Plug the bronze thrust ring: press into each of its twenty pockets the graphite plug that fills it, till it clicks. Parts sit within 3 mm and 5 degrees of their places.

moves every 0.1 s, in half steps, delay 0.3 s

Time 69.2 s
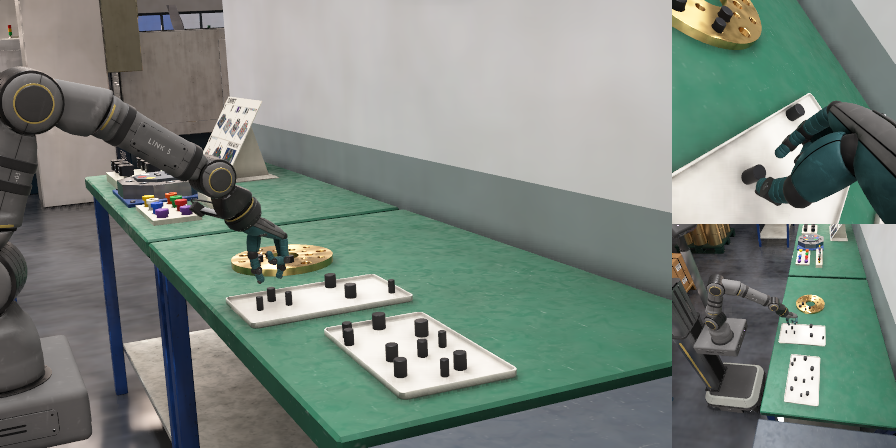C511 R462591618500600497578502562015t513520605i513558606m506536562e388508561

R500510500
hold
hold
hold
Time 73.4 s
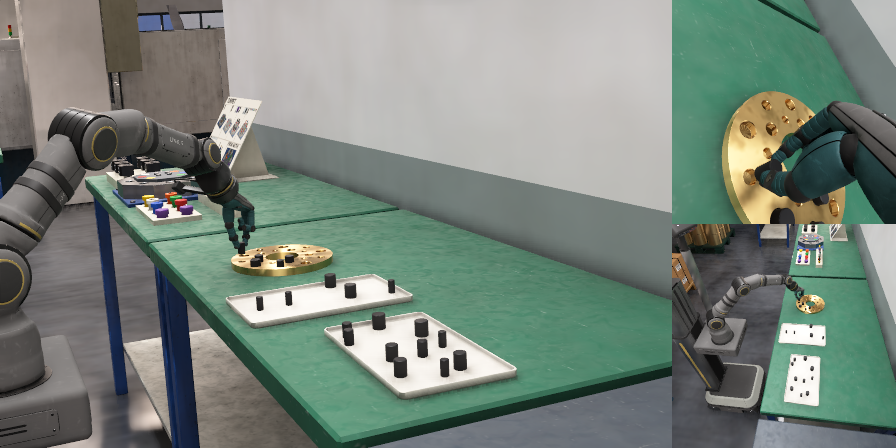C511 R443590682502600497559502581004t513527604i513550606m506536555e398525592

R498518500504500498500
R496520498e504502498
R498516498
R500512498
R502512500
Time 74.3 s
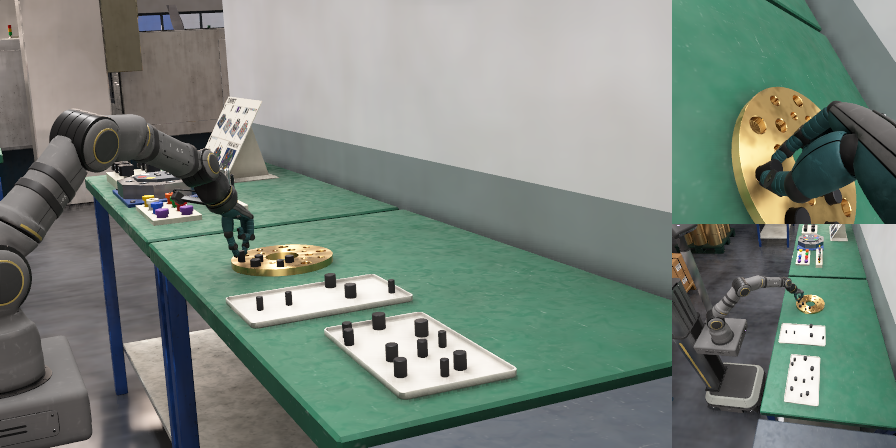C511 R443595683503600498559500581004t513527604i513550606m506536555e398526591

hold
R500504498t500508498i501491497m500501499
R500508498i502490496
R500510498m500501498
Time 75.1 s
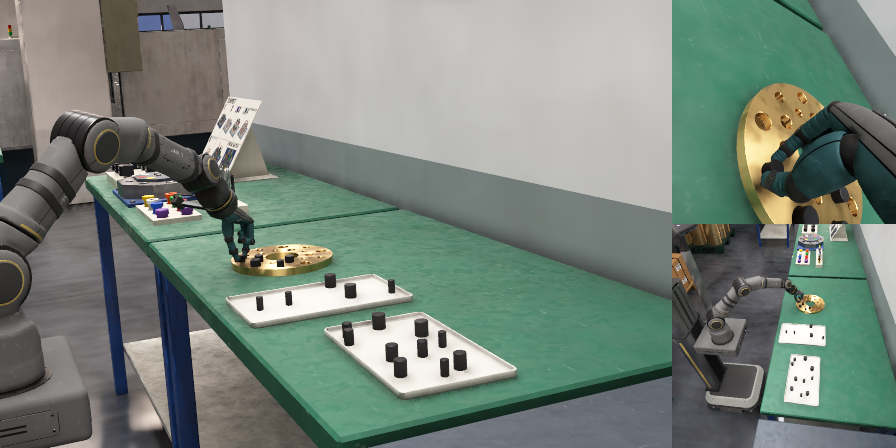C511 R443597683503600498559500581004t512527604i513549605m506538554e398527592

R502496500
R502496500
R502496498
Rt502507498i501494498
Rt502505499i501496499m500500501
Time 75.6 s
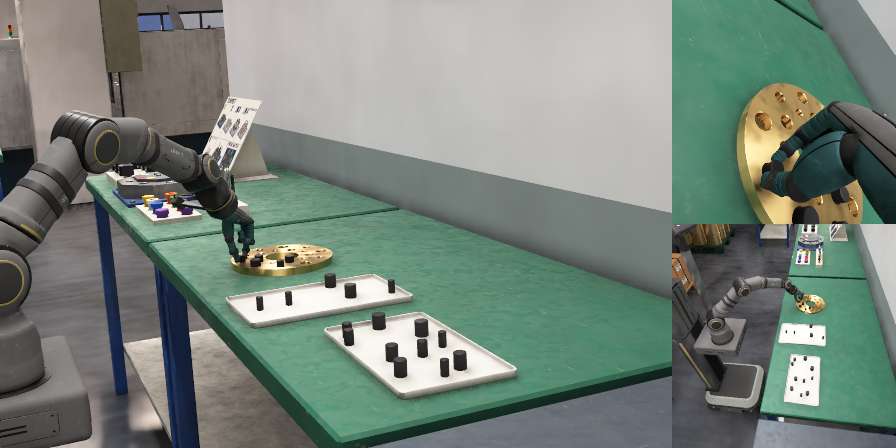C511 R443597683503600498559500581004t512527605i513549605m506538553e398527592

Rm499500502
Rm499499503
hold
R502496500
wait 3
R500494500t501504499i500498499
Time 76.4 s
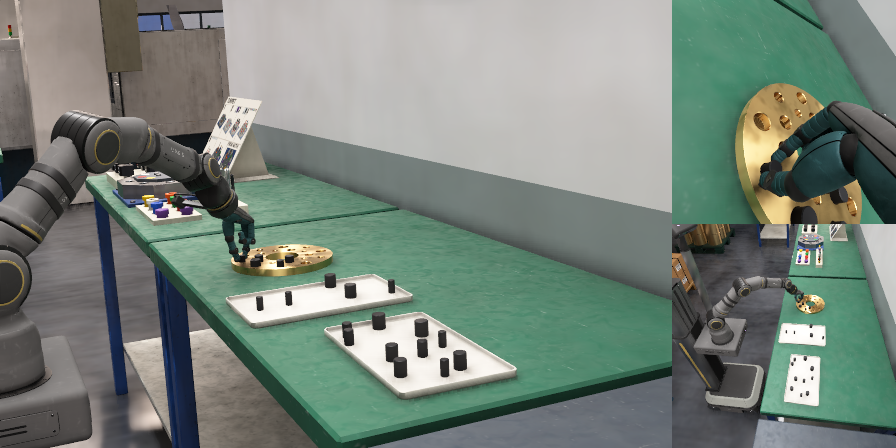C511 R443596683503600498559500581005t513526605i514550605m505537556e398527592

R500488500t500501500i500501500
R502476498t500499500
R503466490500502500500t500498500i500502500
R510464469500504500500t500497500i500504500
R515464445500508502500t500496500i499506500m500500502
R526468422500510502500
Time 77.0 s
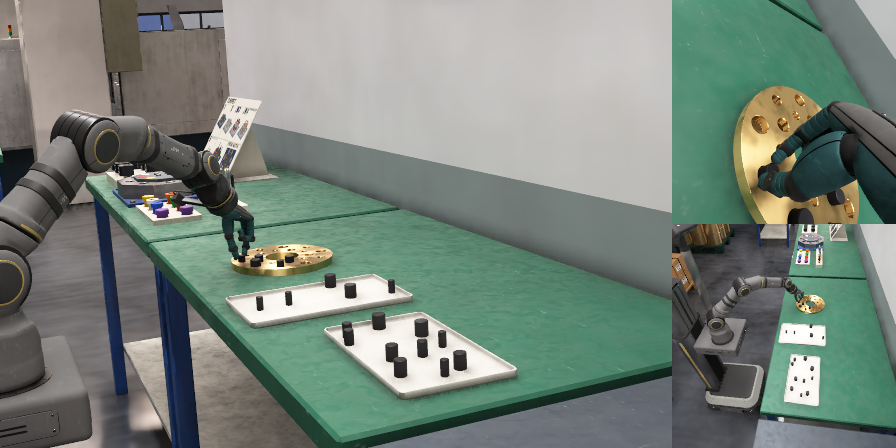C511 R443595683503600498559500581005t513525605i514550605m505537556e398526592

R531474406498512500500t500499499
R536484398498512500500m500500502
R536490392498512500500
R534490390500512502500m500500502
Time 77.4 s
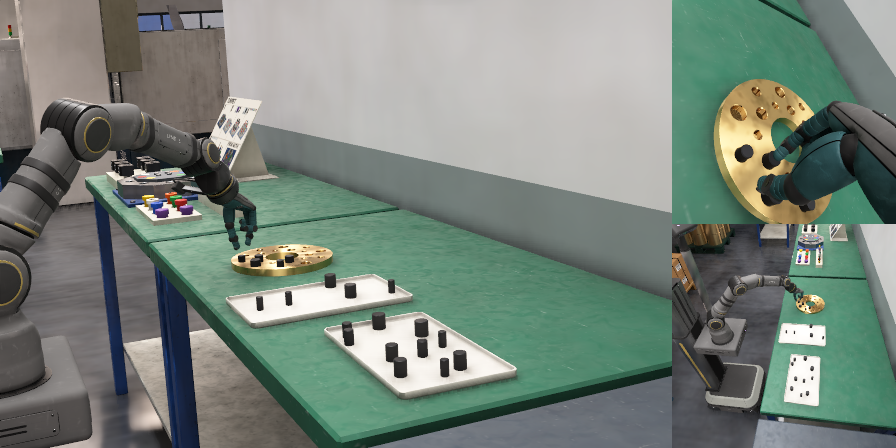C511 R445588674502600498562500578011t513522605i513555605m505537558e397520585

R530490386498512502500m500500502
R526490386498514502500
R522492387498514500500m500500502
R517494383498514500500
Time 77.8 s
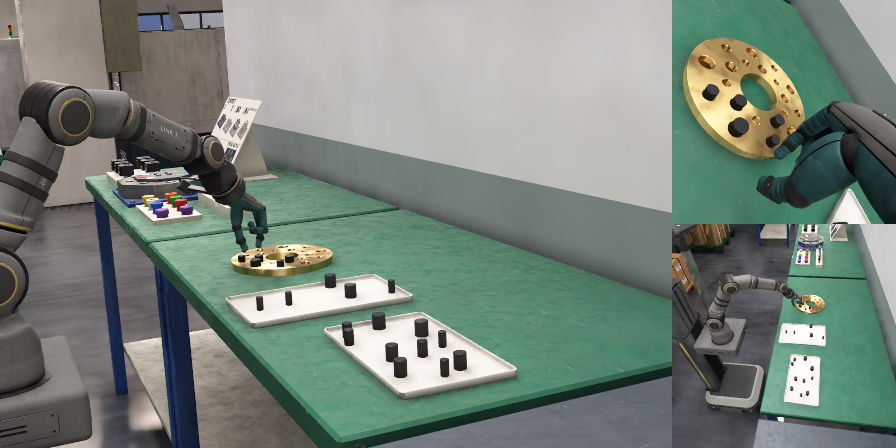C511 R452585654502600498568500573012t513522604i513556605m505536560e393513574

R511498379498512502500
R508502387498512502500
R506504399498510502500
R507506415498510500500
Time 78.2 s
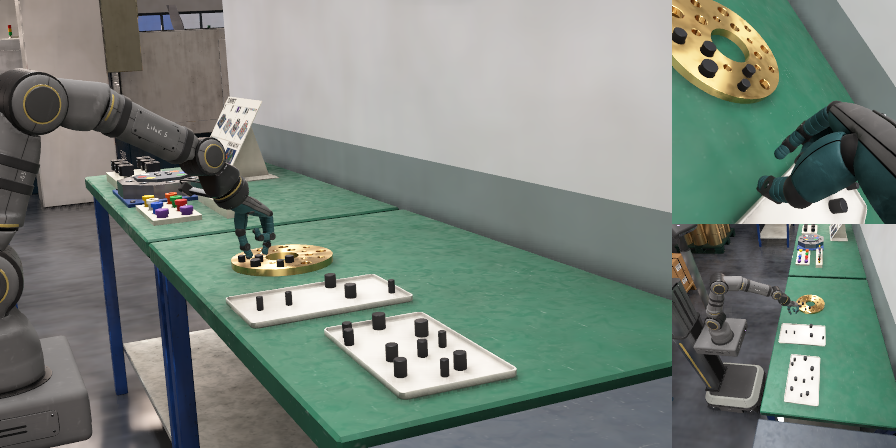C511 R456584633502600497575500567012t513522604i513556605m505536562e386508564

R508508429498508500500
R507510448498506500500
R504512464500504502500
R503514480
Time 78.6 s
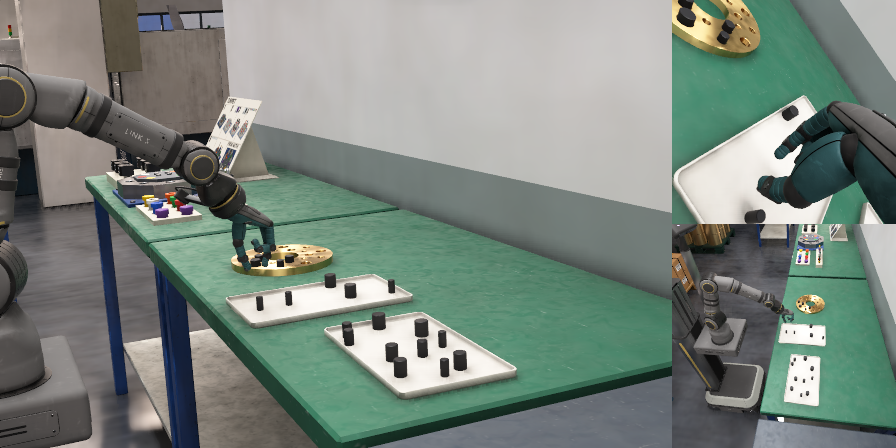C511 R457585613501600497579501561012t513522604i513556605m505536562e378506559

R502516492
R502514498
R502510500
R502506500
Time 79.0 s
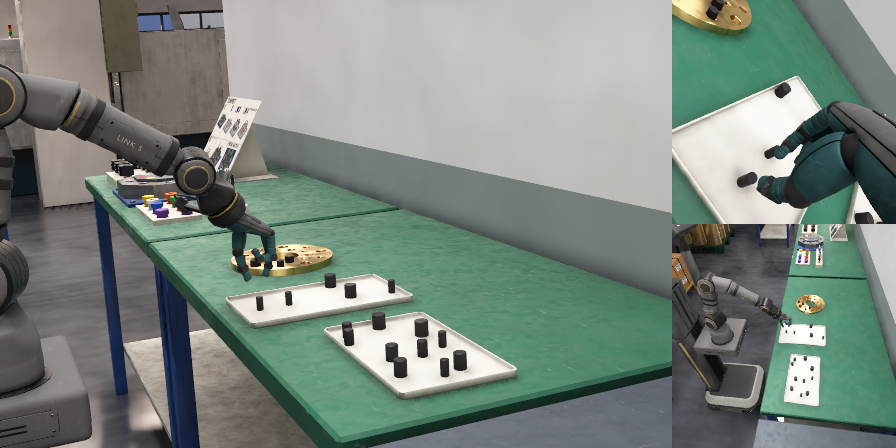C511 R458587606501600497581501559012t513522604i513556605m505536562e377505558

hold
hold
hold
hold
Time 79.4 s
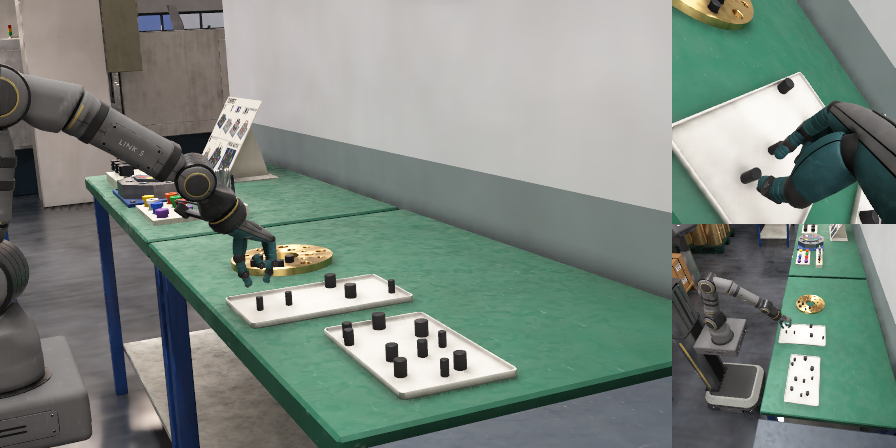C511 R458589605500600497581502559012t513522604i513556605m505536562e378505558

hold
R502502500
hold
hold
R500500500
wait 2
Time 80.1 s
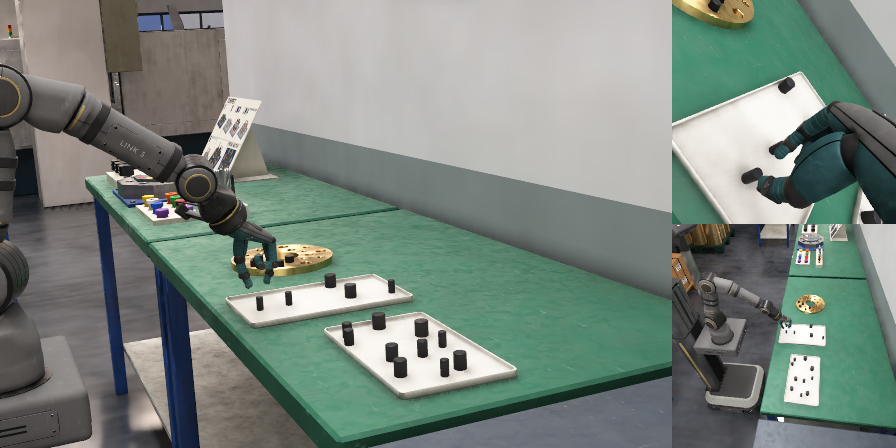C511 R458590606500600497581502559012t513522604i513556605m505536562e378505558

R502510500
R502522500
R500530500
R500530500
R500524500
R502518498
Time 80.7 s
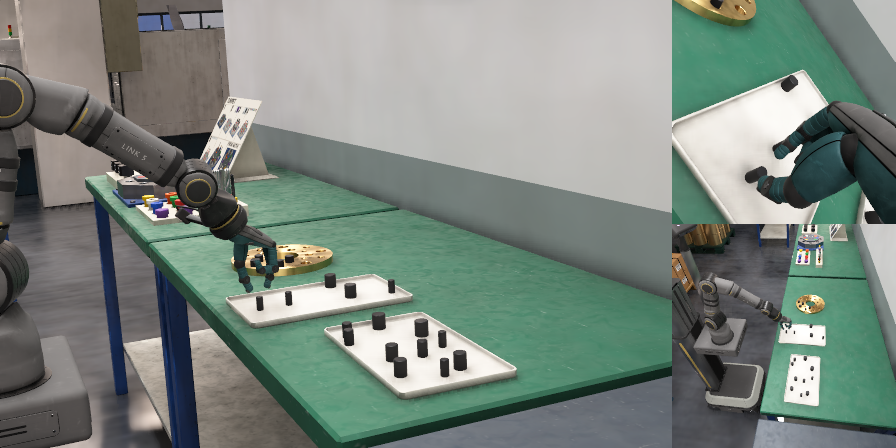C511 R458592606500600497581502559012t513522604i513556605m505536562e379506558

R502510498
hold
hold
hold
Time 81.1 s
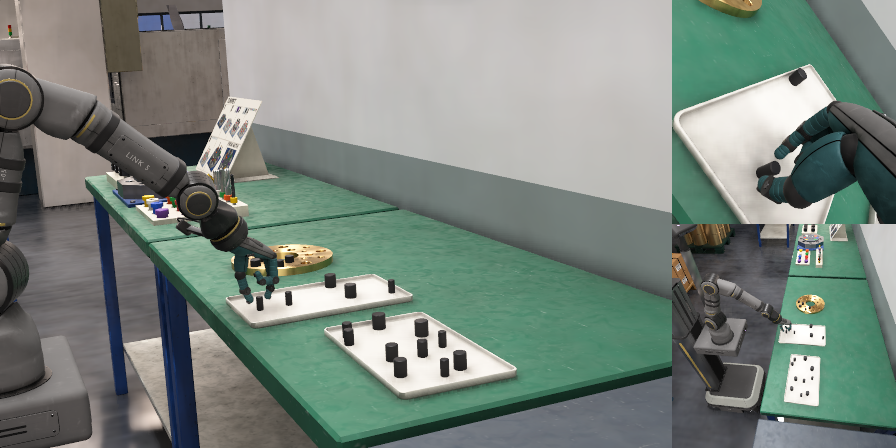C511 R458597606500600497581502559012t513522604i513556605m505536562e382506558

Rt500504500i500495500
hold
Ri500495500
R502498500t500503500i501494500
Rt500503500i501495500
Rt500503500i501494500
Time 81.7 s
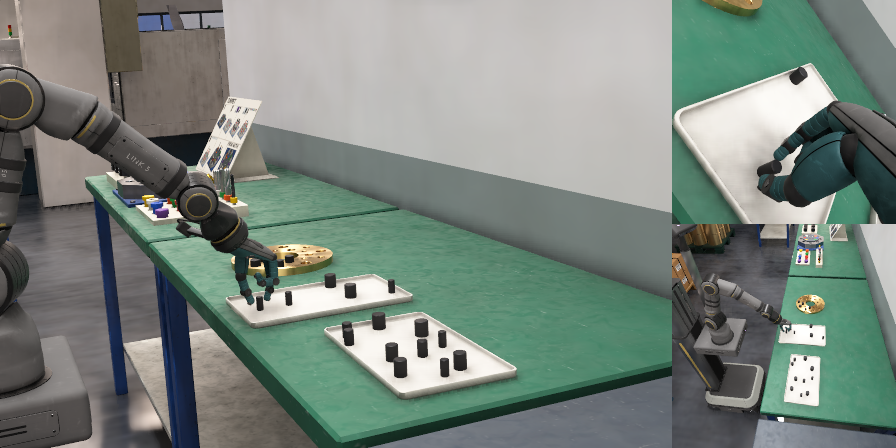C511 R458597606500600497581502559008t513524604i513554606m505536562e382506558

Rt500500501
Rt500503499i500495498
Rt500505498i500495497m500500498
Rt501509498i501493498m500500497
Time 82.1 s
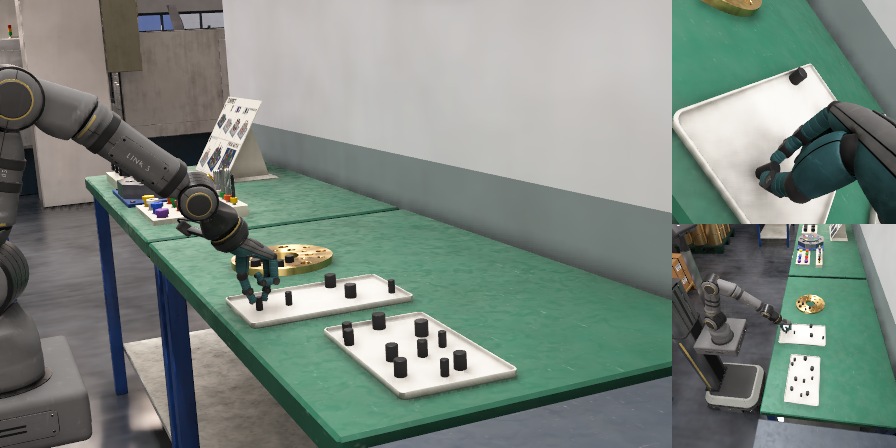C511 R458597606500600497581502559003t513527604i514549606m505536562e382506558

R500496500
R500486500m500500497
R500472502t500506499m500500497
R502458504
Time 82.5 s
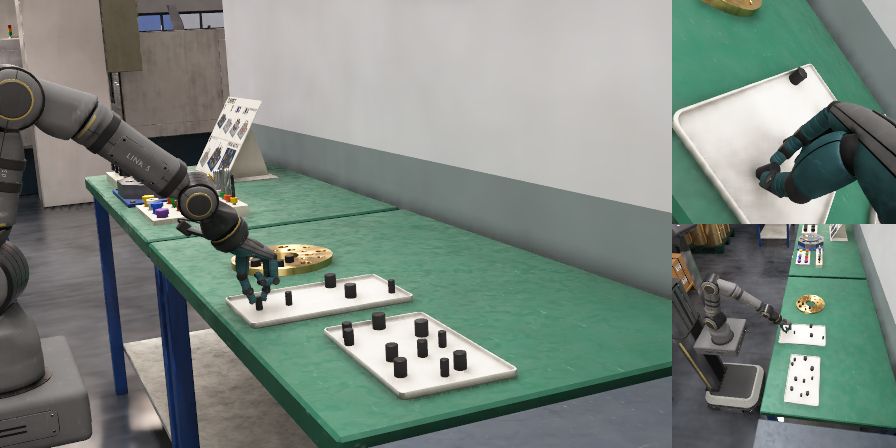C511 R458597606500600497581502559003t513527604i513547605m505536561e382506558

R505454522500496500500
R509458548500494500500
R512468575500490500500
R512476597500490500500
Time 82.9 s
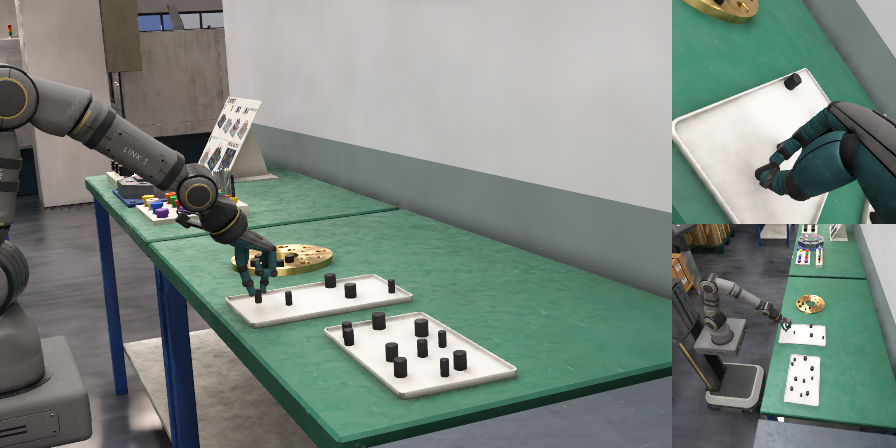C511 R458592606500600497581502559002t512527605i514547606m505537557e380506558

R508484608500488500500
R504488612500488500500
R502490612500488498500t502507498m500501499
R501492614502488498500
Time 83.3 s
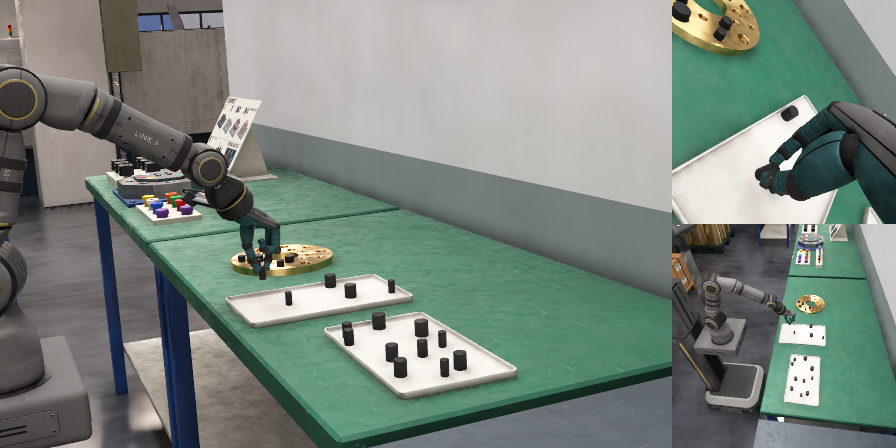C511 R460585618501600496578502563002t512527605i514547606m505536557e383507560

R497496616502488500500
R495500616502488500500
R493502615500488500500
R496504606502488498500
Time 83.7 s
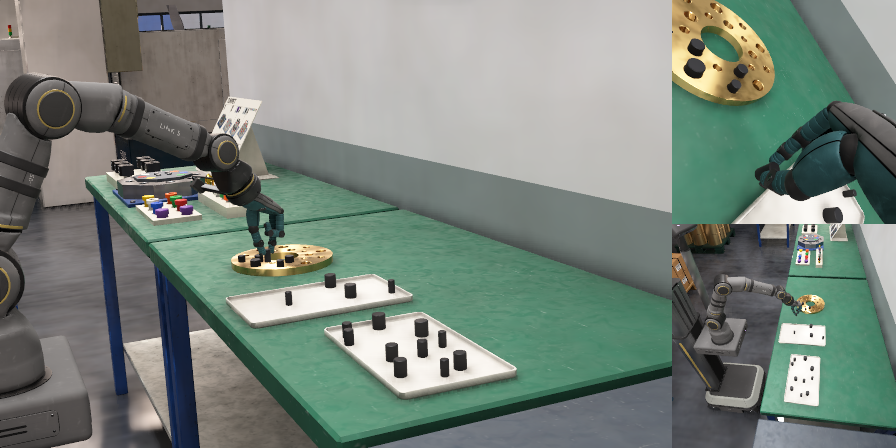C511 R460583640501600496572502569002t513527605i514547606m505537556e392511568

R499508594502488498500
R498512578502490500500
R497514560502494500500
R498516540502496500500
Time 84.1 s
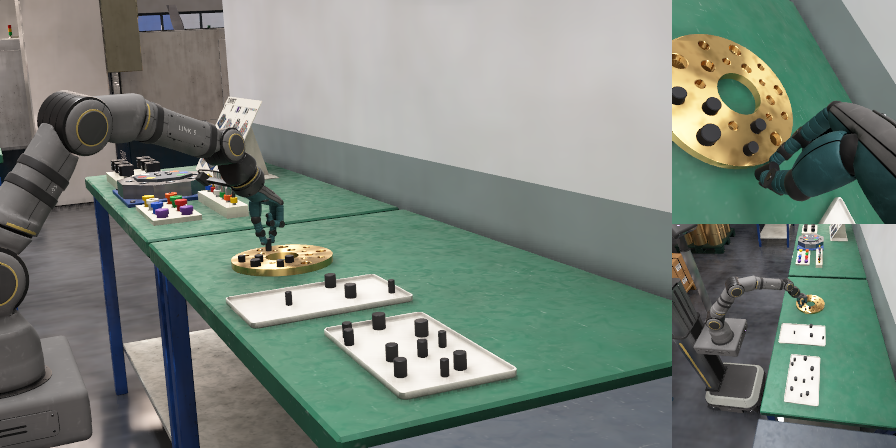C511 R459584662501600496567503574003t513527605i514547606m505537556e399519580

R499516522
R502516508500498500500
R502514500
R502512498
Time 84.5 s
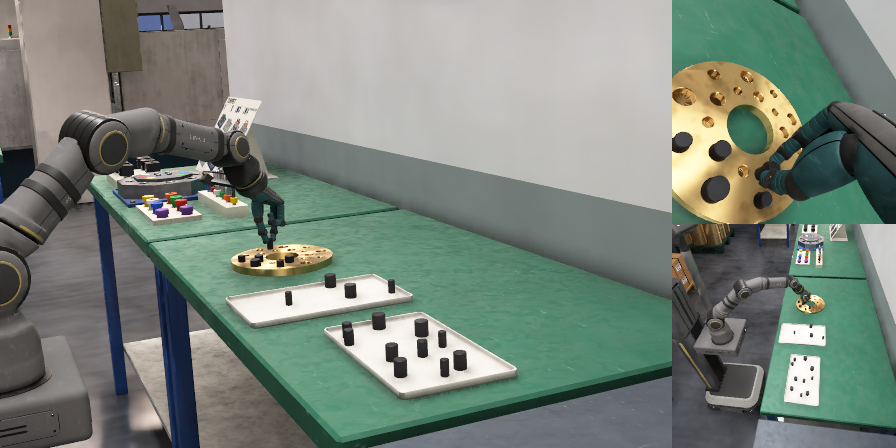C511 R459586675501600496563502577003t513527605i514547606m505537556e403527589

R500508498
R500506500
hold
R502500500
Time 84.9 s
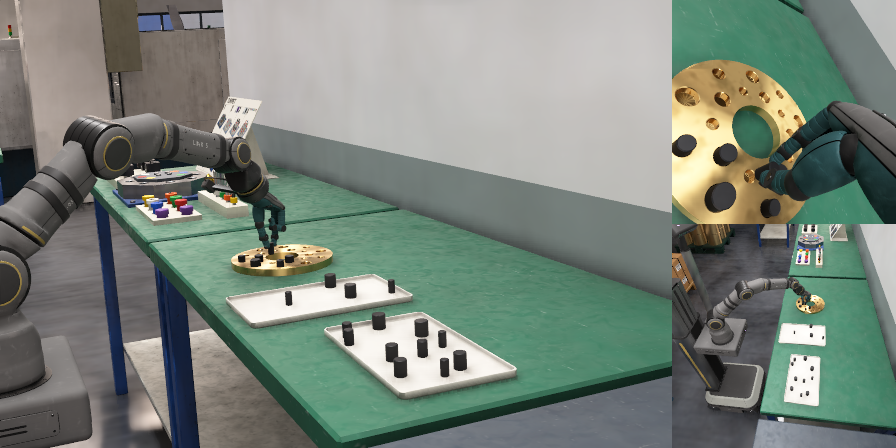C511 R459589676501600496563502578003t513527605i514547606m505537556e404529590

hold
hold
hold
R500506500
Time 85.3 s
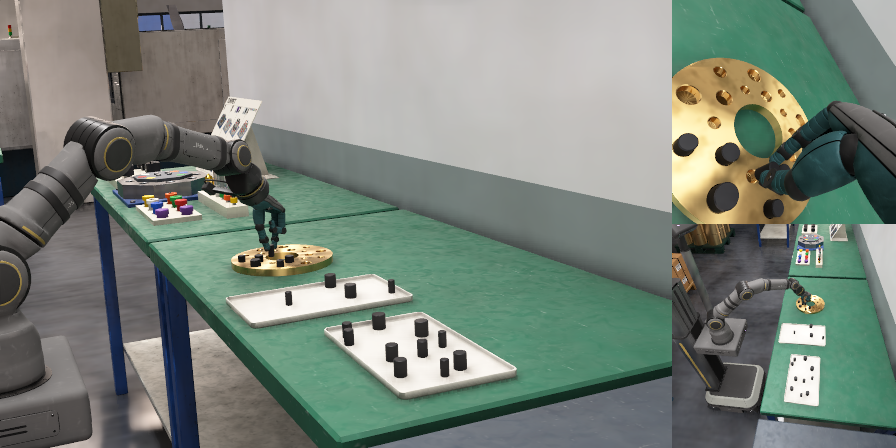C511 R459590676501600496563502578003t513527605i514547606m505537556e404529590

R500514502
R500518502
R502516500
R502512498
R502510496
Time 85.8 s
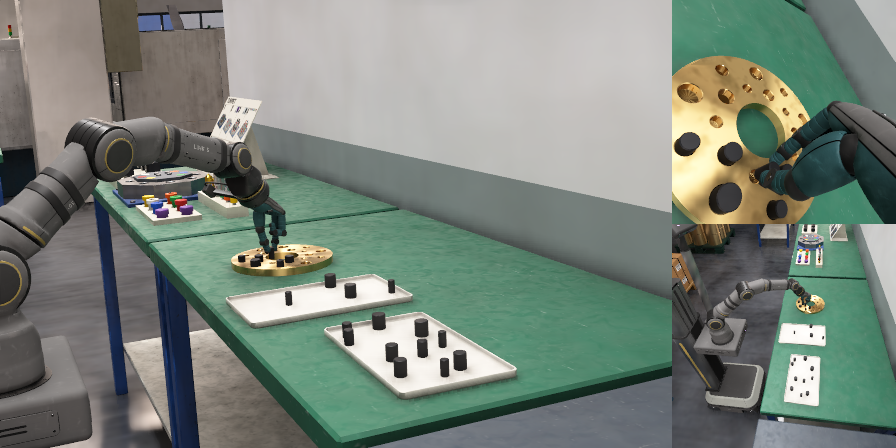C511 R459592676501600496562502578003t513527605i514547606m505537556e404530591

R502510498
R502508498
hold
R500502498
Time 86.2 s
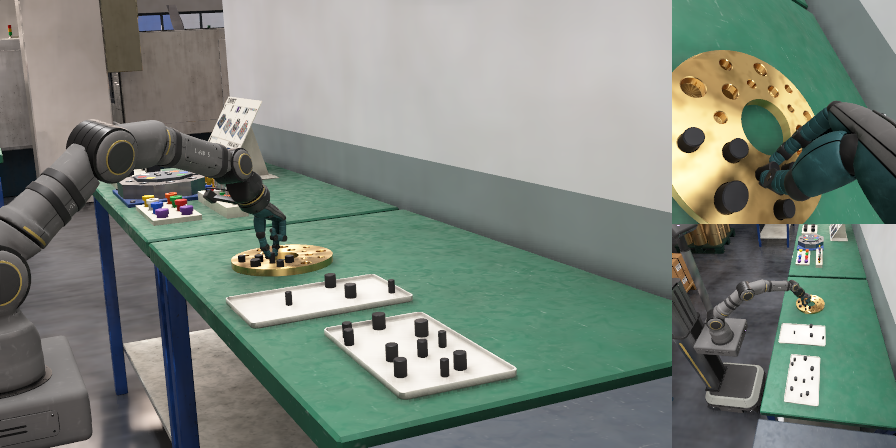C511 R459595676501600496562502578003t513527605i514547606m505537556e404531591

hold
hold
hold
R502502498t501510497i501491497m500500499
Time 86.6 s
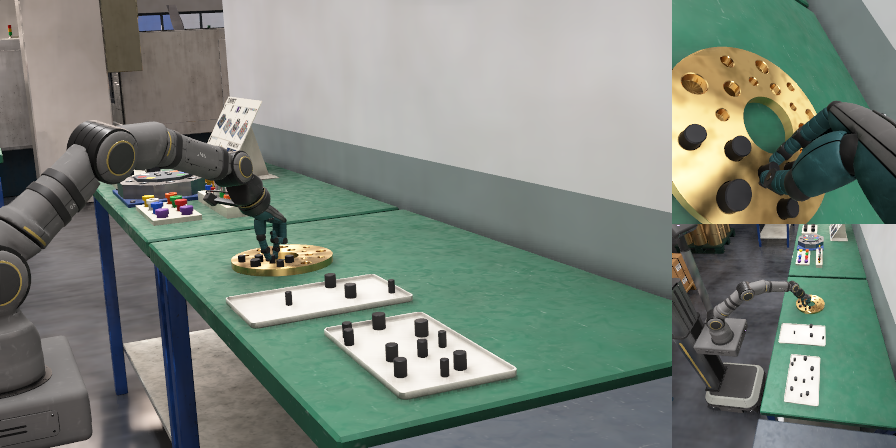C511 R459596676501600496563502578003t513527605i514547606m505537556e404531591

R500506498m500500498
R500508498
R500508498m500500498
hold
R502504498
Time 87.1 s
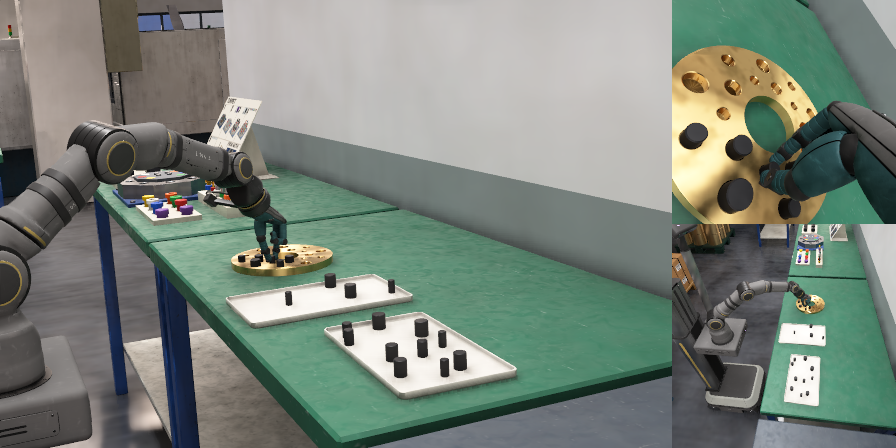C511 R459596676501600496563502578002t513528605i513547606m505538555e404531591

R502498498
R502494500
R500494500
hold
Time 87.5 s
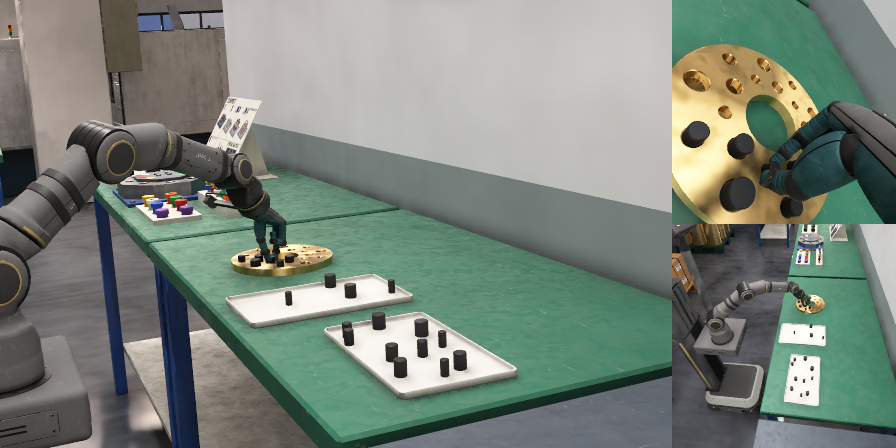C511 R459597676501600496563502578002t513528605i513547606m505538553e404531591

hold
R502492498t500505499i501495499
R500486498t501500500i500499500
R500474496t500499500i500501500
R499464490502502500500t500499500i500502500
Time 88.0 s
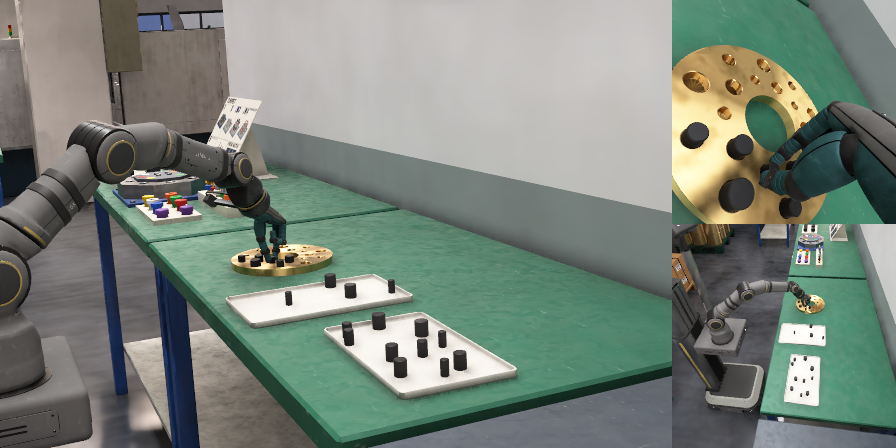C511 R459596676501600496563502578003t513527605i513547606m505538553e404531591

R505464474502504500500t500497500i500505500m500500501
R511464453500508500500t500492500i499511500m500500502
R520466427500510500500t500495499i499508499m500499506
R525470408500512500500t499498499m500499504
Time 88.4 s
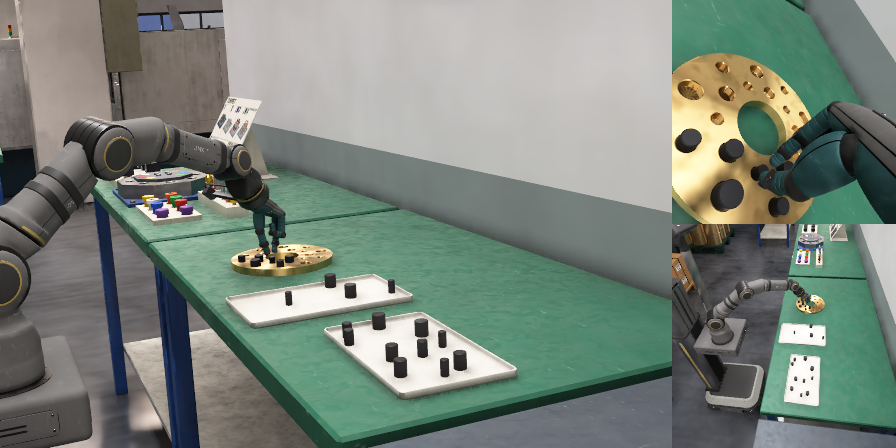C511 R459592675502600497563502578004t513526605i513548606m505538553e404529590

R530478394500512500500m500500502
R532486388498512500500t500501500m500499503
R528490386498512500500m500499503
R520490389498514500500
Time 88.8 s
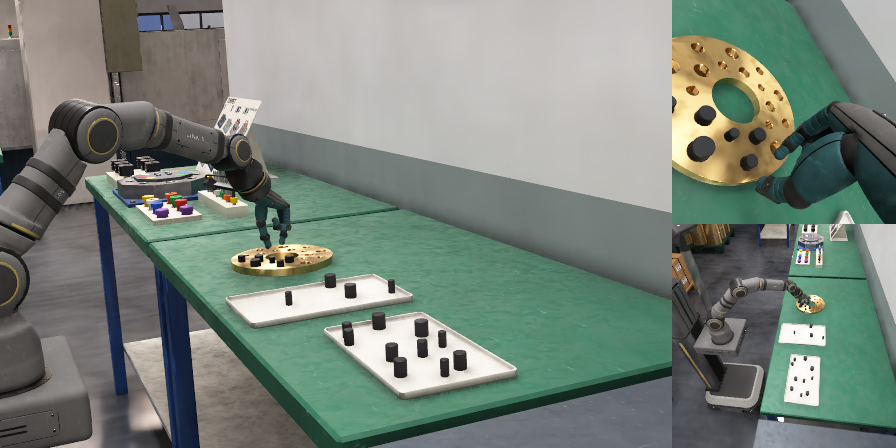C511 R463586662502600497568501573012t513521604i513556605m505537558e401522582

R516492389500514502500m500500502
R514496391500514502500
R512500393498512502500
R510504401498512500500m500501501
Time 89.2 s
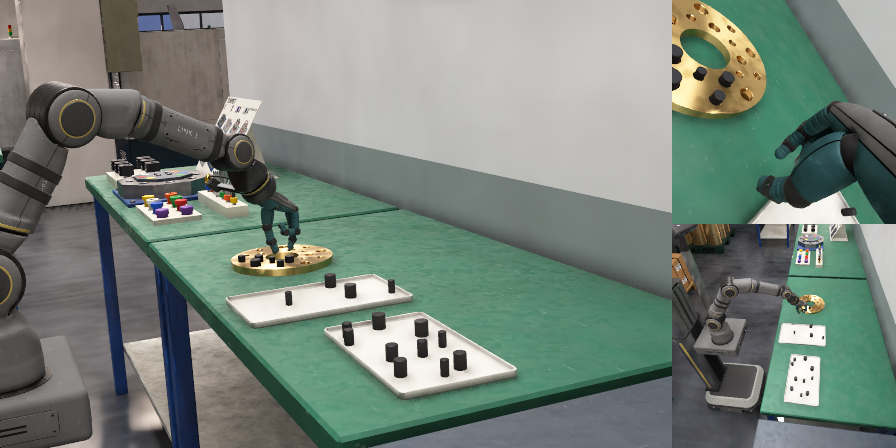C511 R467584640502600497574501567012t513522604i513557605m505536561e397514571

R511508413498510500500
R510512427500508500500
R505514446500506500500
R502514462
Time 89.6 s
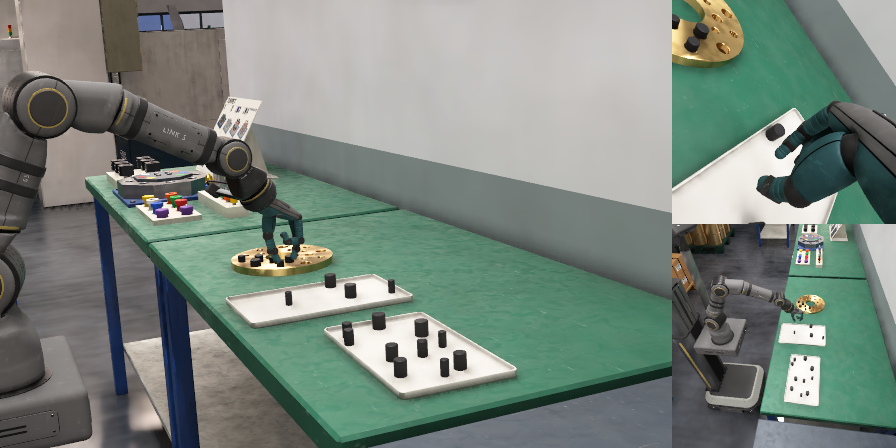C511 R469584621501600497579501561012t513522604i513557605m505536562e391510563

R501516480
R502516492498502502500
R500514498
R500510500
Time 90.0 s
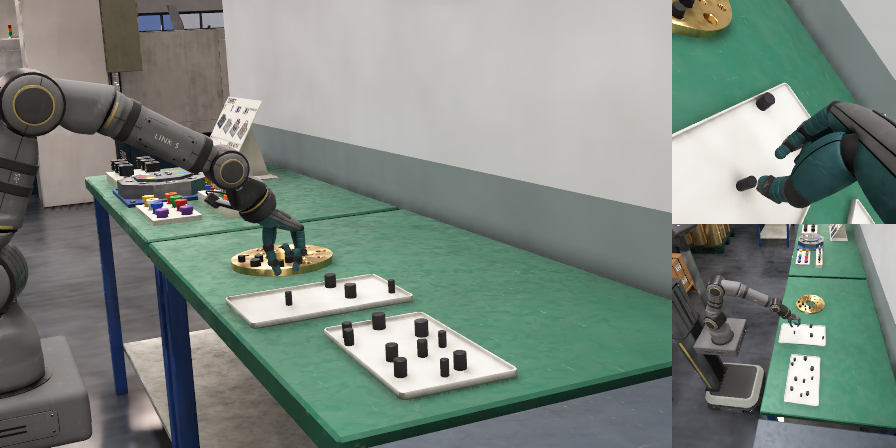C511 R470587611501600497581501558012t513522604i513557605m505536562e389508560

R500506500
R500504498
hold
hold
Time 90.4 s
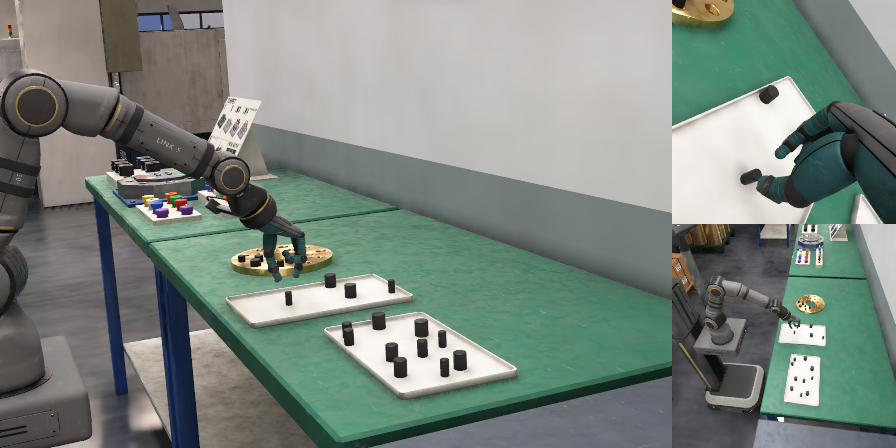C511 R470589611500600496582502557012t513522604i513557605m505536562e390509560

hold
R502510500
R502520500
R502526500502500500500
R504524500
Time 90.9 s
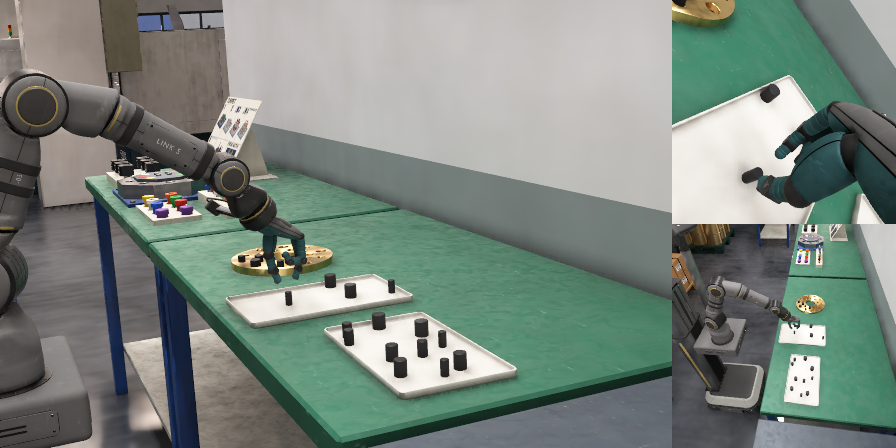C511 R470590611500600496582502557012t513522604i513557605m505536562e390509560

R502524500
R500520502
hold
hold
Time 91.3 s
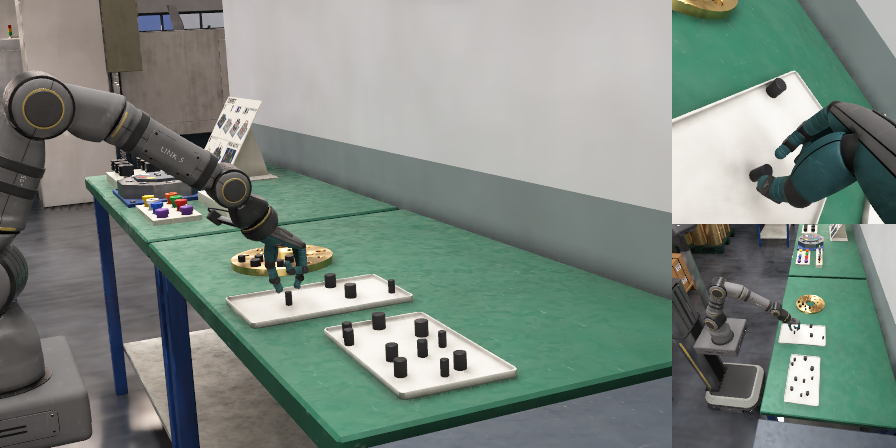C511 R470594611501600497582501557012t513522604i513557605m505536562e392510560

R502500498
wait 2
Rt500504500i500495500
R502500498
Rt500504500
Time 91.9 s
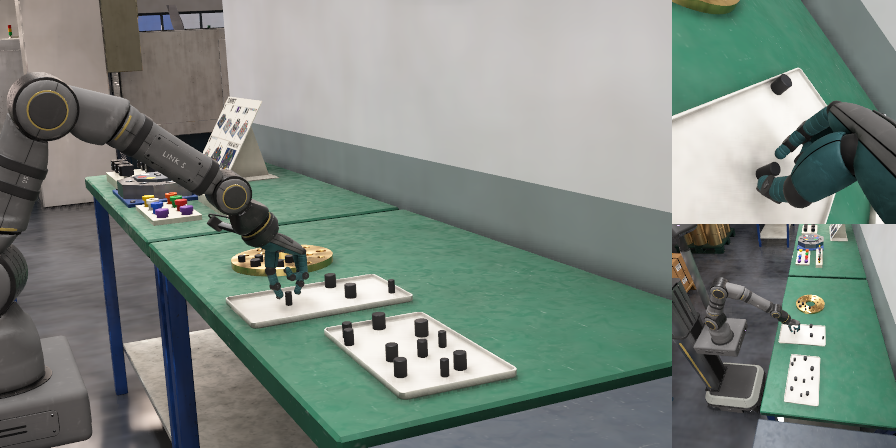C511 R470596611501600497582501557012t513522604i513557605m505536562e393510560

Rt500504500i501495500
Ri501495500
Rt500504500i501495500
Rt499502500i500496500
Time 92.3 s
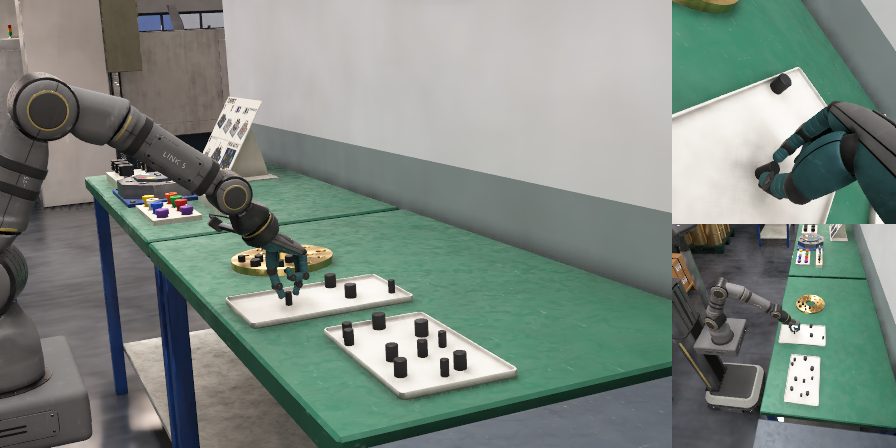C511 R471596611501600497582501557006t513526604i513552605m505536562e393510560

Rt500503499i500496499
R502492498t500505498i500495498m500500497
R502482498t501507498i501494498
R502468504500498500500i501494498
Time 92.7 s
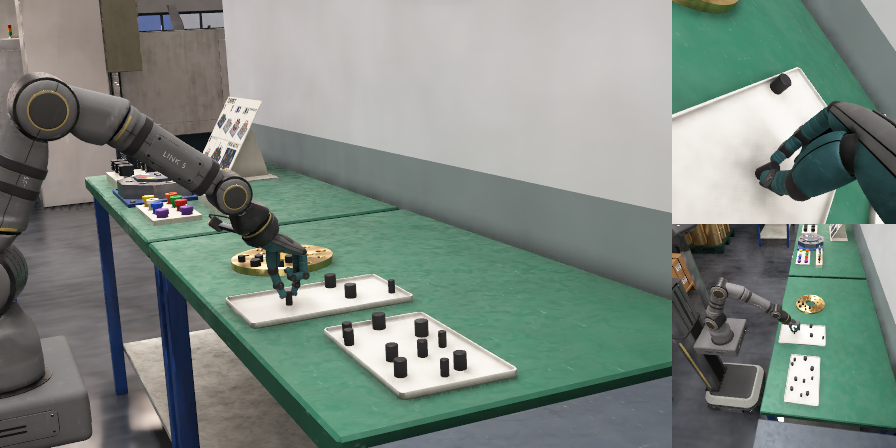C511 R471596611501600497582501557003t513527605i513549606m505537562e393510560

R499458514m500500497
R496458536500494500500i501493498
R492464563500492500500
R487476587500490500500m500500498e515508521
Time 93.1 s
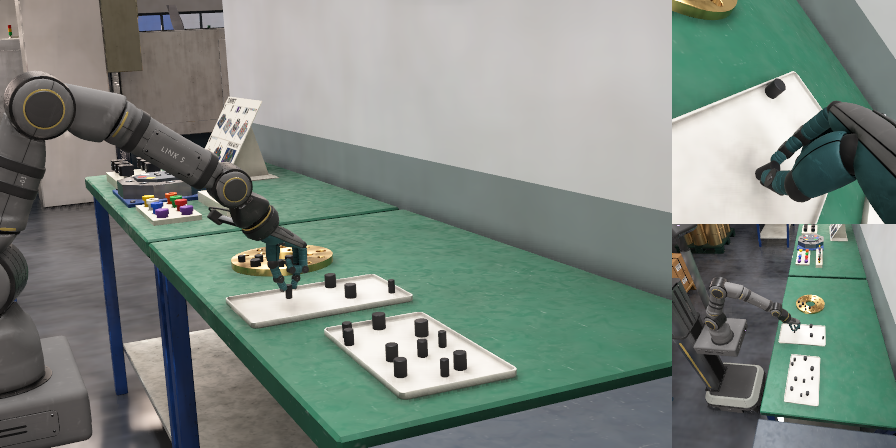C511 R471593611501600497582501558002t513528604i513549606m505537559e392510560

R482482603500488500500
R480486609500488500500
R478486611500488500500
R476490610500488500500
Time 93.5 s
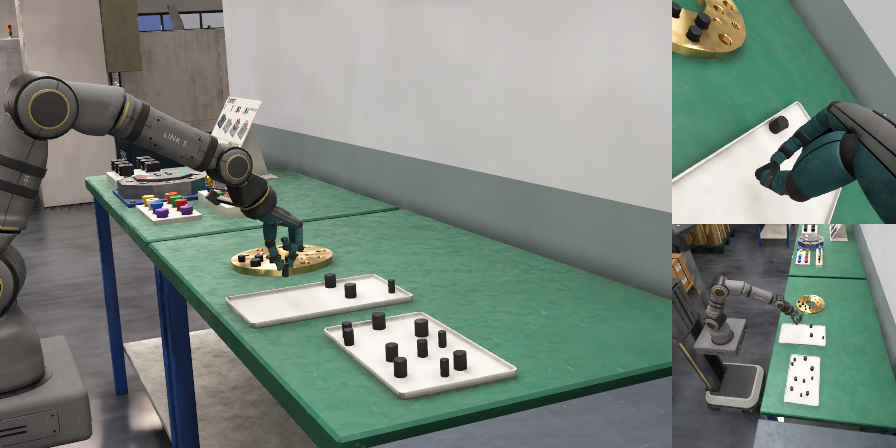C511 R469586624501600496578502562002t513528604i513548606m505537557e392510562

R472494610502486500500
R468500608502486498500
R466502606502488498500
R462502608500488500500
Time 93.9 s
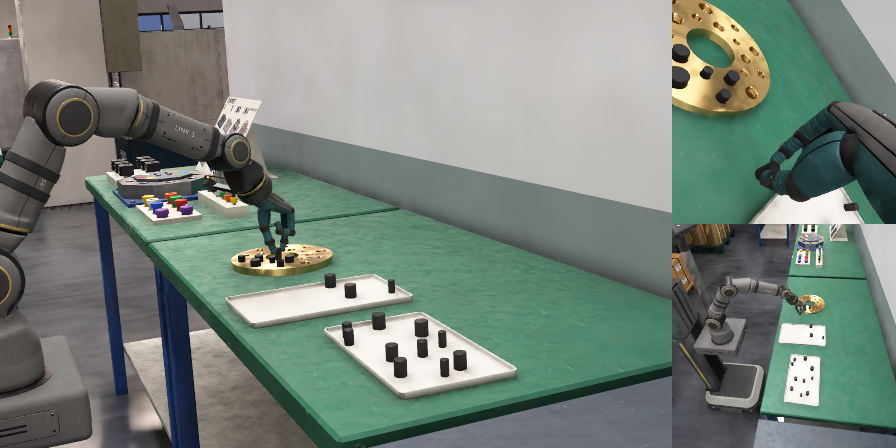C511 R464584645501600496573502568002t513528604i513548606m505537556e396514570

R460502610500488500500
R462504604500488500500
R467508592502490500500
R472512576502490500500
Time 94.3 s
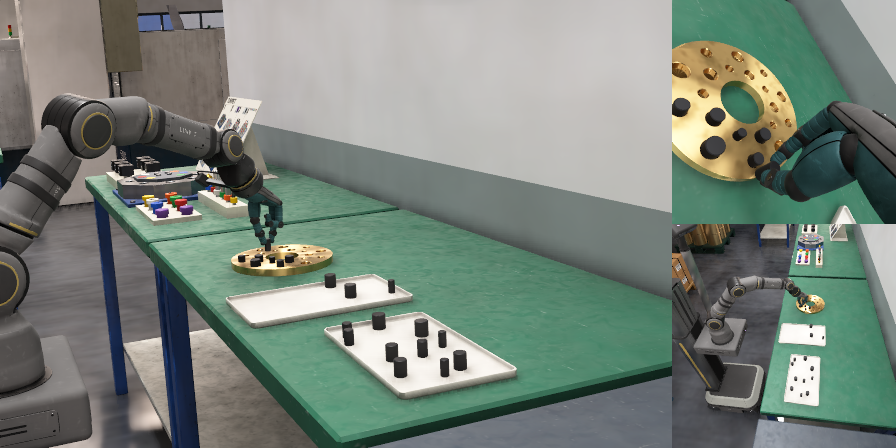C511 R458584666501600496567502574002t513528604i513548606m505537556e399519581

R476512563502492500500
R481512547502494498500
R486512533502496500500
R493514516
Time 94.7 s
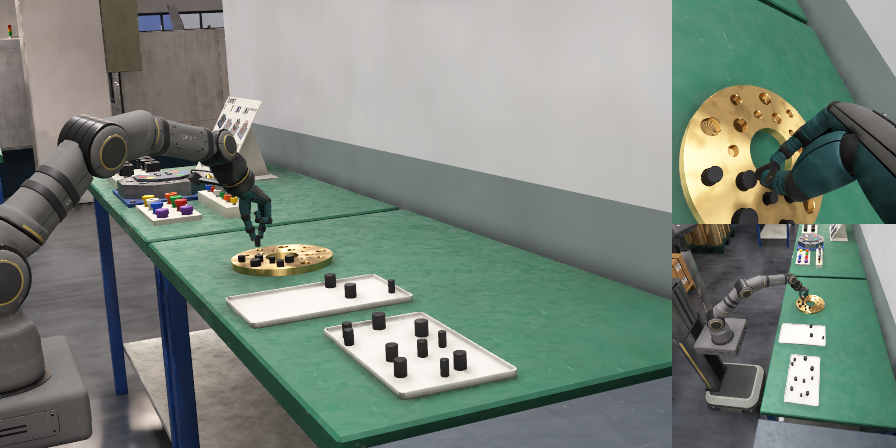C511 R451586683501600496562502579002t513528604i513548606m505537556e401529592

R498512506
R502510498
R504506498
R504502496
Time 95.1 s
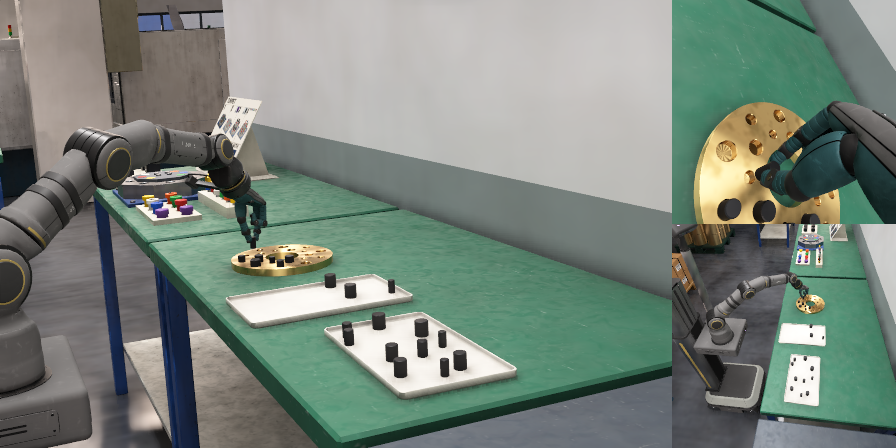C511 R449589689501600497560502580002t513528604i513548606m505537556e401534597

hold
hold
hold
hold
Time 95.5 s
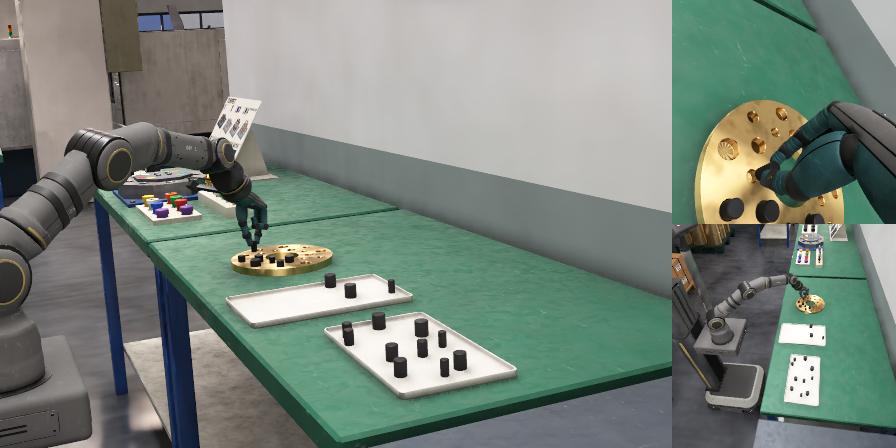C511 R449590689501600497560502580002t513528604i513548606m505537556e401534598

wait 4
R500506498502500500500
R500512498506500500500
R502516498
R502514498
R502512500
R502508500
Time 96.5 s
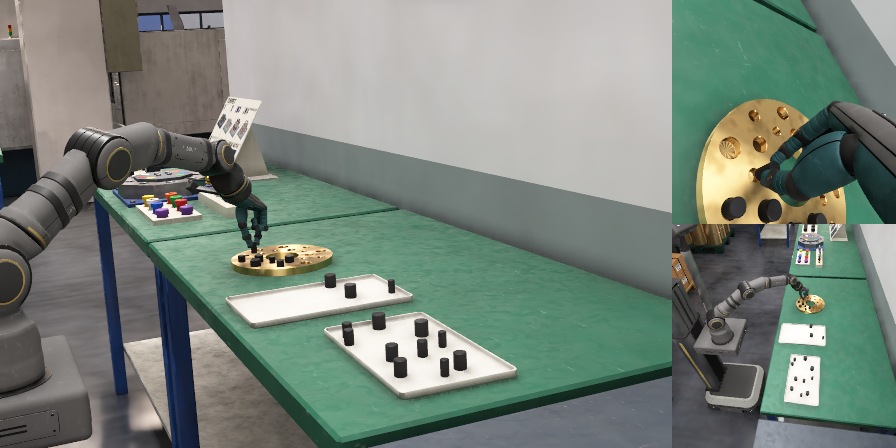C511 R449592689502600498560500580002t513528604i513548606m505537556e401534597

R500508500
R500510498
hold
hold
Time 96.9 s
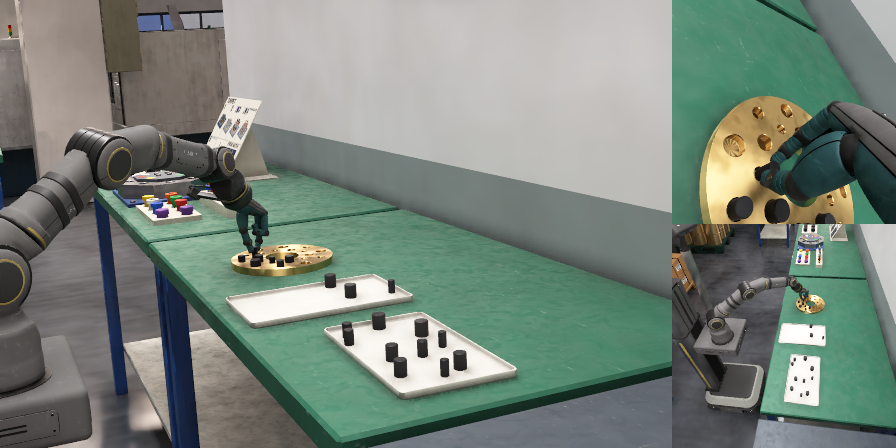C511 R449594689502600499560500580002t513528604i513548606m505537556e401534597

hold
R502502498t502508498i501493498m500500499
R502506498t502509497i501492497
R502508498m500500498
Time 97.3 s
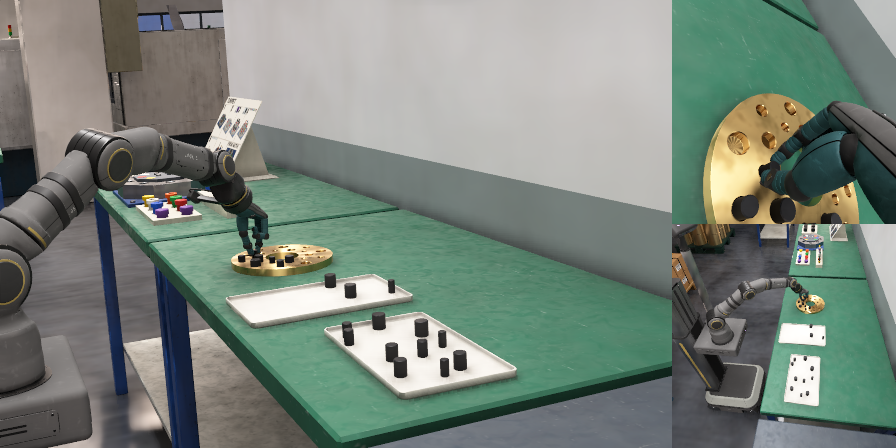C511 R449596689502600499560500580002t513528604i513548606m505537556e401534597

R500508498i501491497
Rt501509498m500501498
hold
R502500498
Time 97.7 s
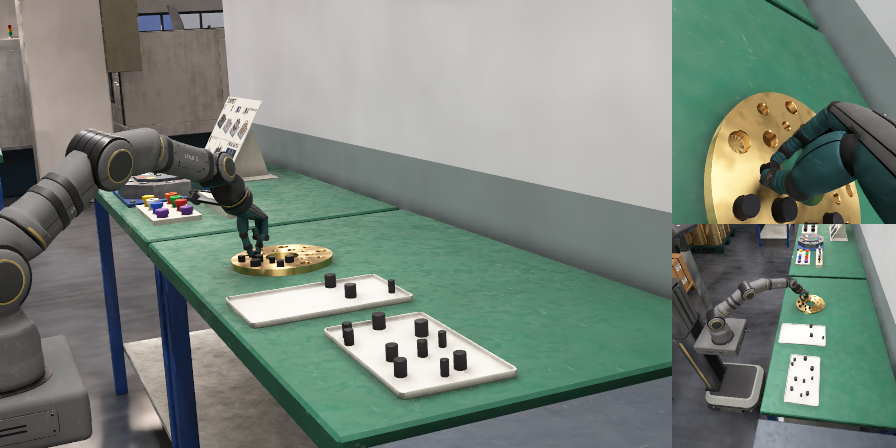C511 R449596689502600499560499580002t514528604i513548605m506537555e401535597

R502496498
R502494500
hold
hold
